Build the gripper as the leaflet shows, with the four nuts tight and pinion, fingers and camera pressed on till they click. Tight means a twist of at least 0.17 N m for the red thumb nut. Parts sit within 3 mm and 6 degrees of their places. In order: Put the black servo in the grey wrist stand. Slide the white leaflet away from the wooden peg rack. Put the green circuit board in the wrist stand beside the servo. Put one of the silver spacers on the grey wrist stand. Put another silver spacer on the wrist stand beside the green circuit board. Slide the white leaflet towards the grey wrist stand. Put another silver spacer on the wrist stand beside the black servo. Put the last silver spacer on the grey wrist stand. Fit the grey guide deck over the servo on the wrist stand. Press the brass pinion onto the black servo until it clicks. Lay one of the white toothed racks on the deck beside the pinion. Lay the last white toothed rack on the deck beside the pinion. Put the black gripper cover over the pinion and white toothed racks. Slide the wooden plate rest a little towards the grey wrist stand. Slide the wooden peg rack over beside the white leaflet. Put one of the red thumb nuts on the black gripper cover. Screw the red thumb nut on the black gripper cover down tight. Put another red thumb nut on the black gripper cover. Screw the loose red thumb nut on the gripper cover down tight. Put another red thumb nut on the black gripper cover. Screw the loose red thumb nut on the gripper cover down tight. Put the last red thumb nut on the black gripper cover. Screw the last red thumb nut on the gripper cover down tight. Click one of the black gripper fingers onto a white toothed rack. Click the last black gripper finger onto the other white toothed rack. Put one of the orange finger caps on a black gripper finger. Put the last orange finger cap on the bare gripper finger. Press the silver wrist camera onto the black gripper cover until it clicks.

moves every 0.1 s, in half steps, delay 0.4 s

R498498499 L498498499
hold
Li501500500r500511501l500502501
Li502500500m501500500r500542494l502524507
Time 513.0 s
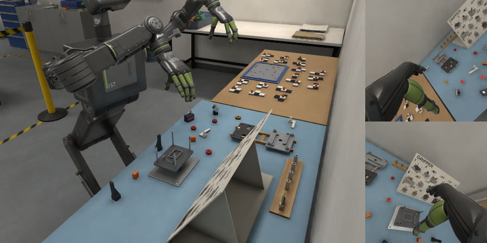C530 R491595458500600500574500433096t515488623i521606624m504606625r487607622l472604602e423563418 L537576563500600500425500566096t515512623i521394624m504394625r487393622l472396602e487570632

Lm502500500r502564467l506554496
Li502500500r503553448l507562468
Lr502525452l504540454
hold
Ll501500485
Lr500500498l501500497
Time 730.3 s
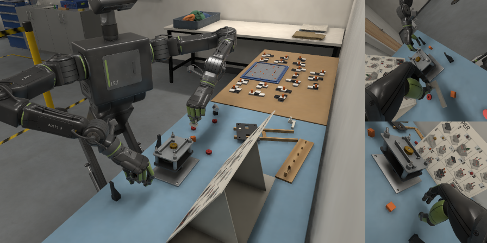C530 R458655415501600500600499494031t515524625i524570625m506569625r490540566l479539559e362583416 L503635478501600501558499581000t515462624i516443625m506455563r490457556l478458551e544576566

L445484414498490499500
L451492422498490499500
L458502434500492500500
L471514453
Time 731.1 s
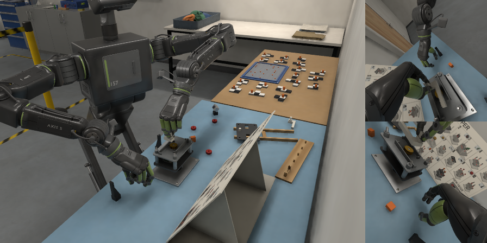C530 R457656415501600500600499494031t515524625i524570625m506569625r490540566l479539559e362582416 L482629442501600501547499588000t515462624i516443625m506455563r490457556l478458551e533566526

L501506504
L501502504
hold
hold
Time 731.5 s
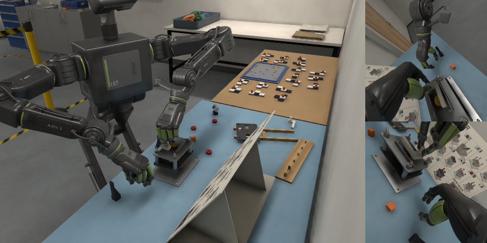C530 R457656415501600500600499494031t515524625i524570625m506569625r490540566l479539559e362583416 L481634440500600500546500589000t515462624i516443625m506455563r490457556l478458551e532568523

hold
hold
L501498504
hold
hold
L501498503
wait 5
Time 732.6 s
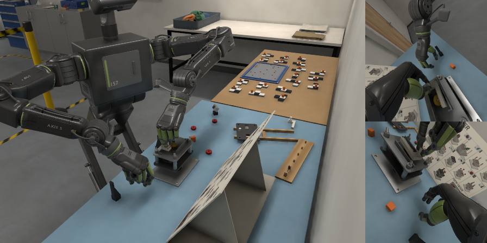C530 R457656415501600500600499494031t515524625i524570625m506569625r490540566l479539559e362583416 L481634440500600500546500589000t515462624i516443625m506455563r490457556l478458551e532568523

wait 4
R501498504 L501500503499494502500
L501504503498490506500
L501504503
R501496503 L501504503
L501504503498498499500
L499504502
L499502502500500500500
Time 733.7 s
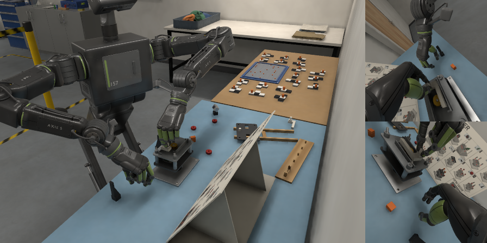C530 R457656415501600500600499494031t515524625i524570625m506569625r490540566l479539559e362583416 L481635440498600499542502591000t515462624i516443625m506455563r490457556l478458551e533569524

hold
hold
hold
hold
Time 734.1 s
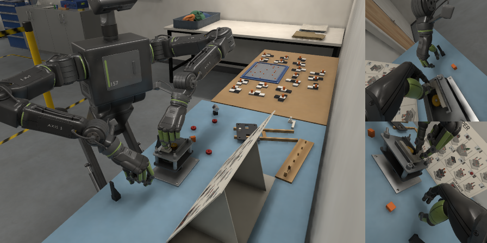C530 R458655415501600500600499494031t515524625i524570625m506569625r490540566l479539559e362583416 L481636440498600498542502591000t515462624i516443625m506455563r490457556l478458551e533569524

hold
L501506504
L501512504
hold
L499502502
hold
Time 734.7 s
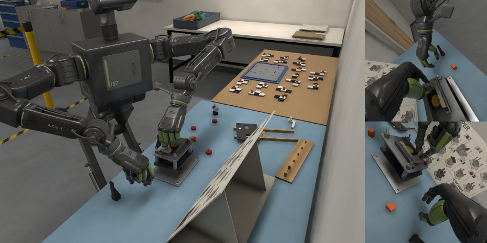C530 R458655415501600500600499494031t515524625i524570625m506569625r490540566l479539559e362583416 L481637440498600499542502591000t515462624i516443625m506455563r490457556l478458551e533569524

hold
hold
hold
hold
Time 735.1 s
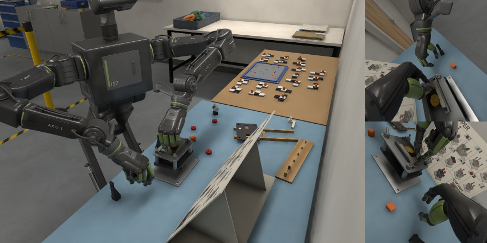C530 R458655415501600500600499494031t515524625i524570625m506569625r490540566l479539559e362583416 L481639440498600499542502591000t515462624i516443625m506455563r490457556l478458551e533570523

Lt501493498i501506498
Lt500499500i500501500
Lt500502500i500498500
Lt500504500i499496500
Lt500504500i499496500
hold
Lt500503500i500499500m500500502r500501502l500500502
Li500499500m500501507r500502506l501502505
Lm500501505r500501505l501503505
Lm500501507r500501503l500501504
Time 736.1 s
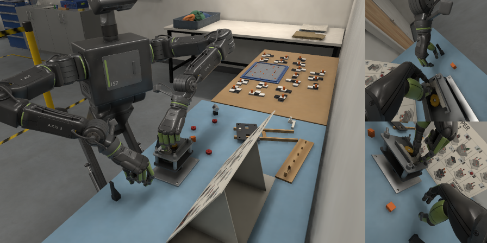C530 R458655415501600500600499494031t515524625i524570625m506569625r490540566l479539559e362583416 L481639440498600499542502591005t514467624i515438625m506455562r490457556l478458551e533570523

L499490502t501501500m500500505r500502504l500500502
L501476503m500500505l500500502
L506466506m500500503
L513468512500498500500r500500502l500500502
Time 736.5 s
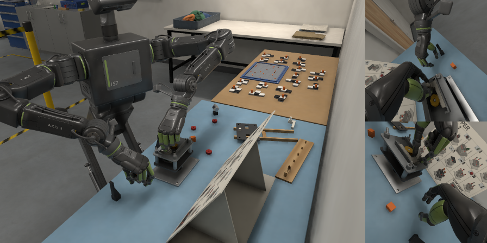C530 R458655415501600500600499494031t515524625i524570625m506569625r490540566l479539559e362583416 L481639440498600499542502591006t514468624i515437625m507456568r490459561l479460556e533570523

L529474522500496500500t500503500i500497500m500500501e512486529
L551482537500492500500r500499501l500500501e520488548
L570490549500488500500r500499501l501501501
L583494557500482500500
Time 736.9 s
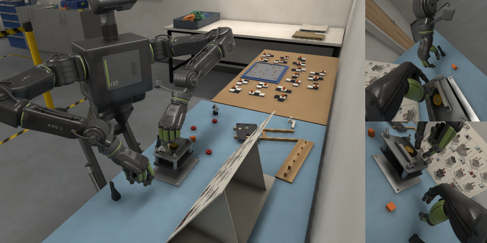C530 R458655415501600500600499494031t515524625i524570625m506569625r490540566l479539559e362583416 L483633441498600499541502591007t515469624i515437625m507456573r490461565l478460558e534568526

L588498559500476500500
R499498502 L588500559500472500500e520502584
L588502559503470499500e514500582
L588502559503468499500e510510581
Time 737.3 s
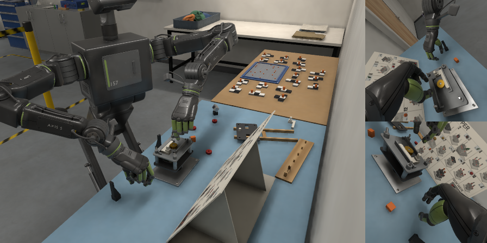C530 R458655415501600500600499494031t515524625i524570625m506569625r490540566l479539559e362582416 L497631450498600498533502595011t515472624i516435625m507456574r490460566l479461559e539567540

L586504559501466498500e506514580
L588506559501466498500e501514576
L588506559500468500500e498518573
L588508559502470501500e495520568
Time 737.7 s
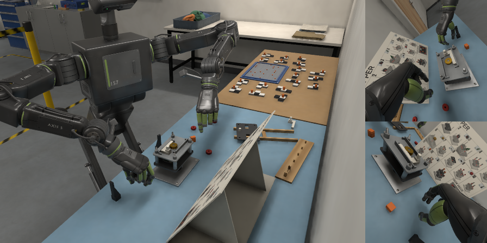C530 R458655415501600500600499494031t515524625i524570625m506569625r490540566l479539559e362582416 L517631464498600498510502599011t515472624i516435625m507456574r490460566l479461560e543568559

L586506559503470499500e493518563
L586508559501472498500e491520556
L587508557501474498500
L589510557501472498500
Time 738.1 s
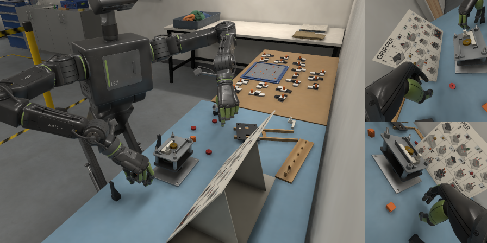C530 R458655415501600500600499494031t515524625i524570625m506569625r490540566l479539559e362583416 L536633477499600498485502599011t515472624i516435625m507456574r490460566l479461560e542572576

L586512559503472499500
L584512558502472501500
L585514556500472500500
L587514557501470498500
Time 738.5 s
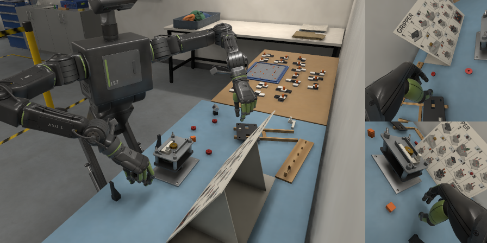C530 R458655415501600500600499494031t515524625i524570625m506569625r490540566l479539559e362582416 L556636490500600498465502593011t515472624i516435625m507456574r490460566l479461560e540577588

L586516559501468498500
L584516558501468498500
L583518556501468498500e497500503
L585518556501466498500e501498498
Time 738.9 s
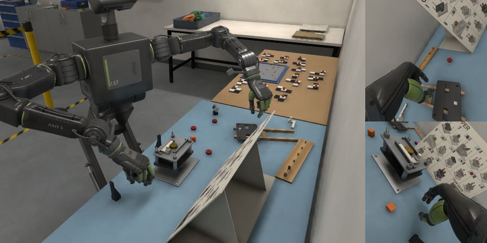C530 R458655415501600500600499494031t515524625i524570625m506569625r490540566l479539559e362582416 L575639503500600499445501583011t515472624i516435625m507456574r490460566l479461560e538581595

L585518556501468498500e504504493
L583522556500470500500e506506487
L578522552500474500500
L569520547501480498500
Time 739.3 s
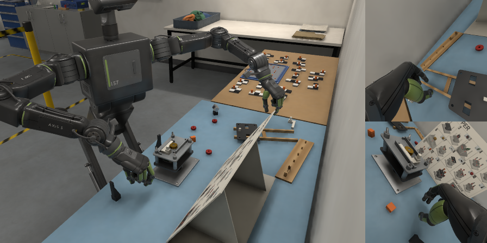C530 R458655415500600500600500494031t515524625i524570625m506569625r490540566l479539559e362583416 L594644516500600499426501567011t515472624i516435625m507456574r490460566l479461560e537582596

L559516539501486498500
L547514531501490498500
L535510523501494498500
L526506519501496498500
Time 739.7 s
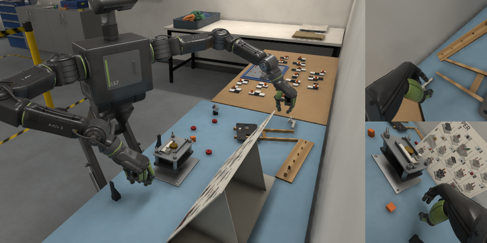C530 R458655415500600500600500494031t515524625i524570625m506569625r490540566l479539559e362583416 L612649528500600499414500551011t515472624i516435625m507456574r490460566l479461560e539583593

L517504514
L510502507
L507500504
L506498506500498500500
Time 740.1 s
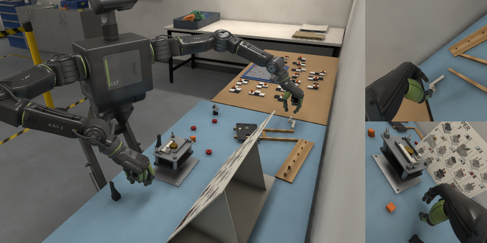C530 R458655415500600500600500494031t515524625i524570625m506569625r490540566l479539559e362583416 L621652534500600500411500547011t515472624i516435625m507456574r490460566l479461560e540585589

L505498506
hold
L497498501
hold
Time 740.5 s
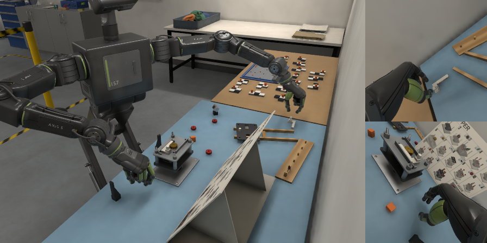C530 R458655415501600500600499494031t515524625i524570625m506569625r490540566l479539559e362583416 L623653535500600500411500546011t515472624i516435625m507456574r490460566l479461560e541585587

hold
hold
hold
L494496498
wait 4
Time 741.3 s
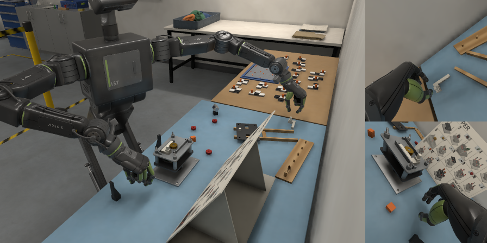C530 R458655415500600500600500494031t515524625i524570625m506569625r490540566l479539559e362583416 L624654535500600500411500545011t515472624i516435625m507456574r490460566l479461560e541585587

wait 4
R496500499
hold
R496498499
hold
hold
L492502500500498500500
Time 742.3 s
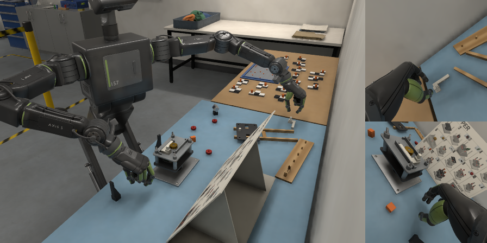C530 R458656415500600500600500494031t515524625i524570625m506569625r490540566l479539559e362583416 L623653535500600500411500545011t515472624i516435625m507456574r490460566l479461560e541585587

L486510498500496500500
L490520499
L494526500
L496528499
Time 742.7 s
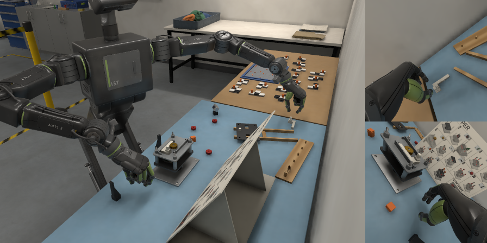C530 R458655415500600500600500494031t515524625i524570625m506569625r490540566l479539559e362583416 L623654535500600500411500545011t515472624i516435625m507456574r490460566l479461560e541585587

L498528499
L498516499
hold
hold
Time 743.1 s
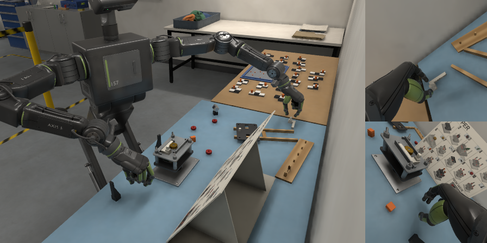C530 R458655415500600500600499494031t515524625i524570625m506569625r490540566l479539559e362583416 L622660535500600500410500544011t515472624i516435625m507456574r490460566l479461560e541587587

hold
Lt500494500i500505500
hold
Li500505500
Lt500495500i500505500
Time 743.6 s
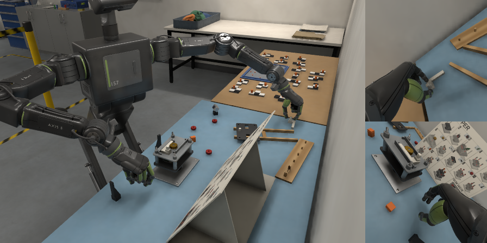C530 R458655415501600500600499494031t515524625i524570625m506569625r490540566l479539559e362583416 L622662535500600500410500544011t515472624i516435625m507456574r490460566l479461560e541588586

Lt500496500i501505500
Lt500496500i501505500
Lt500495500i501504500
Lt500495498i500505498
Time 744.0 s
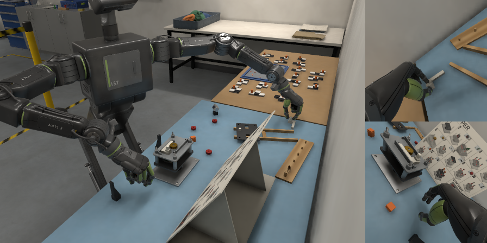C530 R458655415500600500600500494031t515524625i524570625m506569625r490540566l479539559e362583416 L622662535500600500410500544003t515466624i516440626m507456574r490460566l479461560e541588586

Lt501491496i501510496m500500497r500500497l500500498
Lt501487494i502514494
Lm500500497l501500497
Lt501487496m500500497r500500497
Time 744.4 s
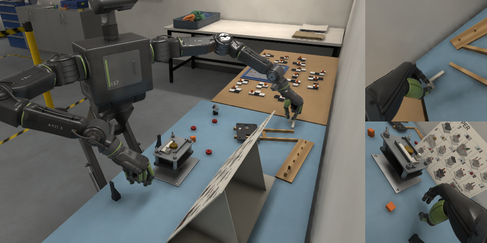C530 R458655415501600500600499494031t515524625i524570625m506569625r490540566l479539559e362583416 L622662535500600500410500544000t515463625i516443626m507456574r490460566l479461560e541588586

Lm500500497l501499497
Lm500500497r500500497
hold
R500498500 L497494501m500500497r500500497l500500498
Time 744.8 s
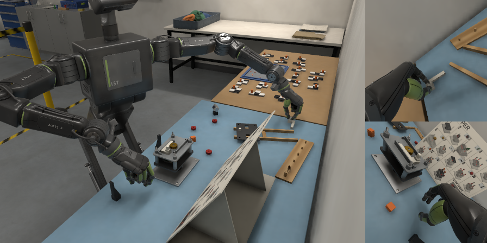C530 R458655415500600500600500494031t515524625i524570625m506569625r490540566l479539559e362583416 L622662535500600500410500544000t515463624i516444625m507456570r490460563l479461557e541588586

R512494502500496500500 L497480501
R527488500500490500500 L492462498e496484507
R542484499500476500500 L478446489t502487496m500500497r499499498l500499498
R555484498500462500500 L460436479
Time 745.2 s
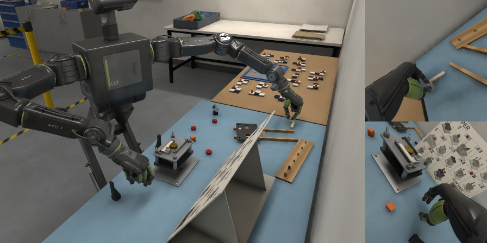C530 R458655415500600500600499494031t515524625i524570625m506569625r490540566l479539559e362583416 L622662535500600500410500544000t515463624i516444625m507456567r491460560l479460554e541587586

R568486498500450500500 L441438469
R576486497501446498500 L427442460
R578494499499446497500 L418450455m500499499r500498499l500499499
R573500500499448497500 L412460453
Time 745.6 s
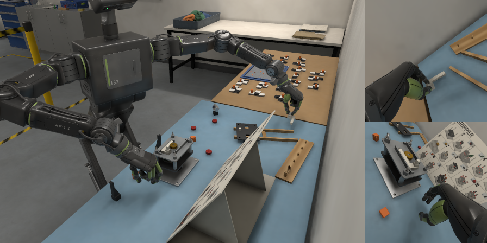C530 R467653415500600500599500512031t515524625i524570625m506569625r490540566l479539559e371583415 L617652532500600500410500544000t515463624i516444625m507456564r490459557l479459552e539584591

R561504500498456499500 L408466452
R546508500498464499500 L408470452502502501500
R534508498501472498500 L407472450
R528510498501482498500 L405474447e506482481
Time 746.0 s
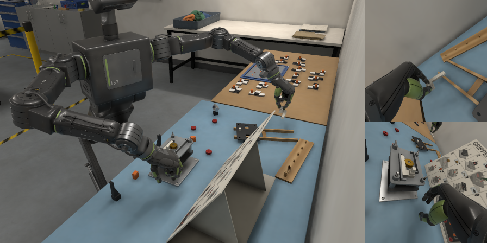C530 R484652415500600500587500550031t515524625i524570625m506569625r490540566l479539559e393591415 L601642522501600499410501544000t515463624i516444625m507455563r490458556l478458551e537583597

R521508498498490499500e543504516 L407478448
R515504500498494499500 L409478450
R508498500 L407482450
R502502501 L407484450
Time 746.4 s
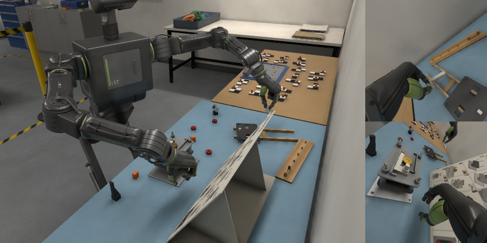C530 R493654415501600501574499567031t515524625i524570625m506569625r490540566l479539559e408596420 L581636511501600500411501545000t515463624i516444625m507455563r490457556l478458551e537581596

L407484450500502500500
L405484449e512466435
R497498501 L407486450
L407486450
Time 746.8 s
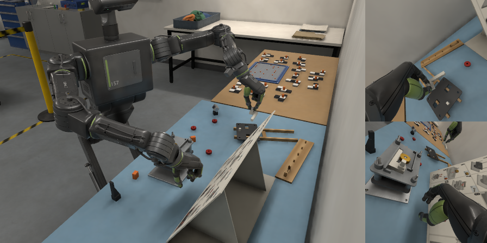C530 R496655415501600500572499570031t515524625i524570625m506569625r490540566l479539559e412596422 L561632500501600500410501545000t515463624i516444625m507455563r490457556l478458551e540577587

L407488450
L407488450499502502500e495466408
L407490450
L407490450
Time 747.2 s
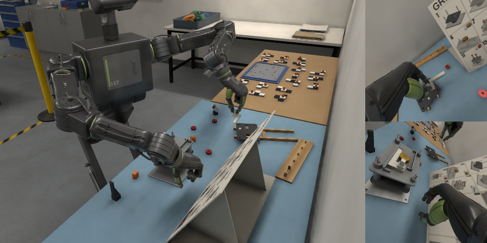C530 R496655415501600500572499569031t515524625i524570625m506569625r490540566l479539559e412596422 L541630488501600500411501545000t515463624i516444625m507455563r490457556l478458551e542570571

L407492450
L407494450e467480397
L409498450e458482399
L414500452500502500500e456490406
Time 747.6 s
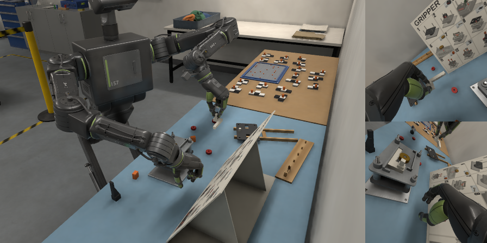C530 R496655415501600500572499569031t515524625i524570625m506569625r490540566l479539559e412595422 L521628476500600500411501546000t515463624i516444625m507455563r490457556l478458551e540563550

L425506460e458500420
L437510468t503487495i502512496e462506434
L453516477e469510451
L467518483
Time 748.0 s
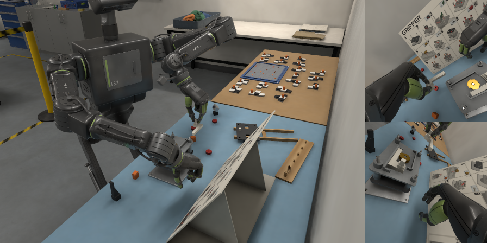C530 R496655414501600500572499569031t515524625i524570625m506569625r490540566l479539559e412595422 L502627465500600500411500546000t515463624i516444625m507455563r490457556l478458551e532560528

L482518492
L492516498
L497512501
L499506502
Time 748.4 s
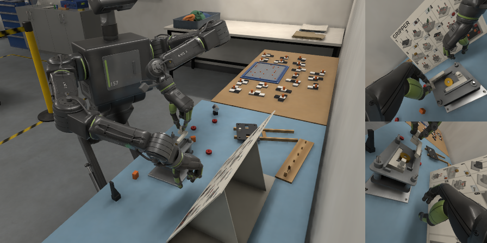C530 R496655414501600500572499569031t515524625i524570625m506569625r490540566l479539559e412596422 L491631459500600500412500547000t516462624i516443626m507455563r490457556l478458551e525561516

hold
hold
hold
Lt501489496
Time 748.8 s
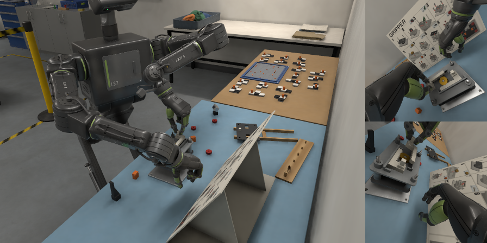C530 R496655414501600500572499569031t515524625i524570625m506569625r490540566l479539559e412596422 L490634458500600500411500547000t516462624i516443626m507455563r490457556l478458551e525563515

hold
R501498504 L501498503
hold
hold
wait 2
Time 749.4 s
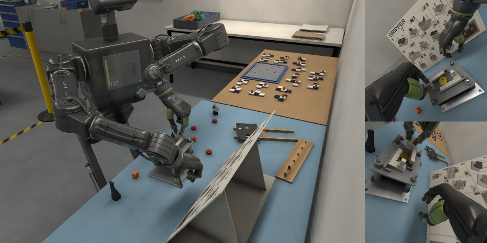C530 R496655414501600500572499569031t515524625i524570625m506569625r490540566l479539559e412596422 L490634458500600500412500547000t516462624i516443626m507455563r490457556l478458551e525563515

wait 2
L499500504495502494500
L496502505491504489500
L497500503490504486500
L497500503491504489500i502514494
L497500503494502494500
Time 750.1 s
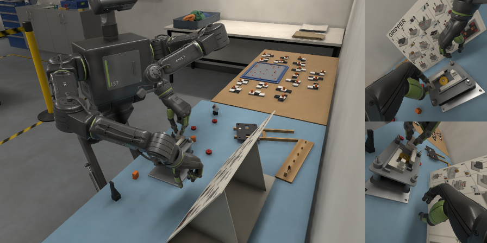C530 R496655415501600500572499569031t515524625i524570625m506569625r490540566l479539559e412596422 L491634458501600499412501547000t516462624i516443626m507455563r490457556l478458551e525563515

hold
hold
Li502512496
hold
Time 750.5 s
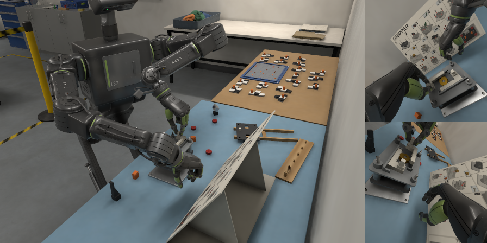C530 R496655415501600500572499569031t515524625i524570625m506569625r490540566l479539559e412596422 L490635458509599493414512549000t516463624i516444625m507455563r490457556l478458551e523563513

hold
hold
hold
L500498500502500501500
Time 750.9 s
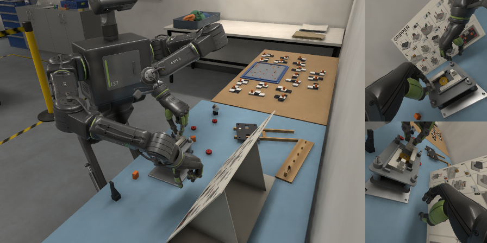C530 R496655415501600500572499569031t515524625i524570625m506569625r490540566l479539559e412596422 L490635458510599492414512549000t516463624i516444625m507455563r490457556l478458551e523563513

L503498499503500503500
L500500500
L499502502
L499504502
L499504502
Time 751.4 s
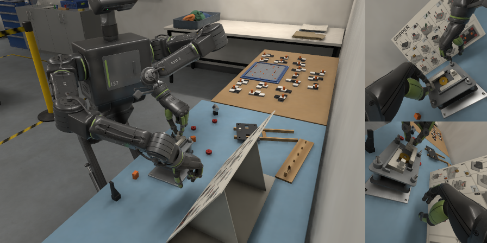C530 R496655415501600500572499569031t515524625i524570625m506569625r490540566l479539559e412596422 L490635458509599493414511549000t516463624i516444625m507455563r490457556l478458551e523563513

hold
hold
hold
L499500502
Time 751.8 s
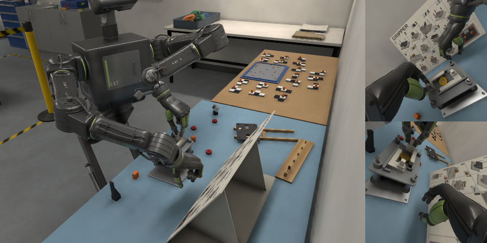C530 R496655415501600500572499569031t515524625i524570625m506569625r490540566l479539559e412596422 L491636458508599494413510549000t516463624i516444625m507455563r490457556l478458551e523564513

hold
Lt500487496i502513495
L499500502
hold
hold
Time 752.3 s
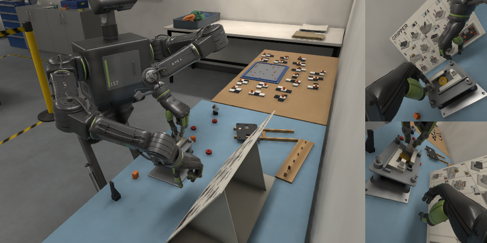C530 R496655415501600500572499569031t515524625i524570625m506569625r490540566l479539559e412596422 L491636458508599494413510549000t516463624i516444625m507455563r490457556l478458551e523564513

L499502502
hold
L499502502
hold
